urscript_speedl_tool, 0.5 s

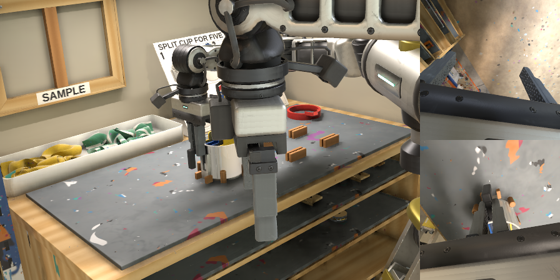R -58 428 1151, 0 100 0, -63 0 78, 9. L 34 257 522, 0 100 0, 4 0 -100, 110. Base. Camera 1377, -2 33 94, 100 7 0

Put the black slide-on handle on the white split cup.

speedl(in_tool([-0.001, -0.003, 0.031, 0.00, 0.00, 0.00]), a=5) # right
rq_move(255) # right
speedl(in_tool([0.000, 0.000, 0.000, 0.00, 0.00, 0.00]), a=5) # left
rq_move(0) # left
set_base([0.000, 0.000, 0.000])
